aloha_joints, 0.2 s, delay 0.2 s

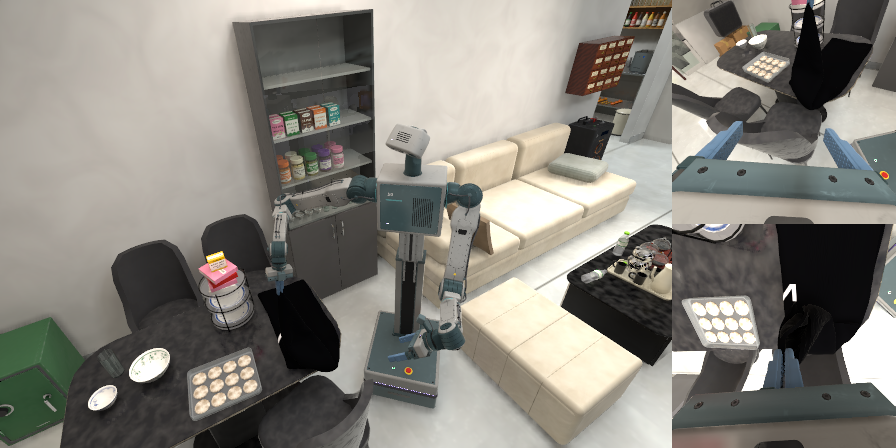R joints -8 74 112 65 -75 161, 476 -529 1083, 27 -3 -96, -64 74 -20, 3. L joints 35 -4 78 54 -102 -90, 665 27 1099, 1 -83 -56, -94 19 -29, 110. Torso joints 915. Camera 1448 114 2162, -79 -28 -55, -28 96 -8
[0.616, -0.078, 1.365, 0.937, -1.777, -1.571, 1.00, -0.133, 1.286, 1.958, 1.128, -1.311, 2.804, 0.02, 0.915]

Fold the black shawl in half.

[0.616, -0.078, 1.365, 0.937, -1.777, -1.572, 1.00, -0.287, 1.330, 1.875, 1.152, -1.228, 2.747, 0.00, 0.915]
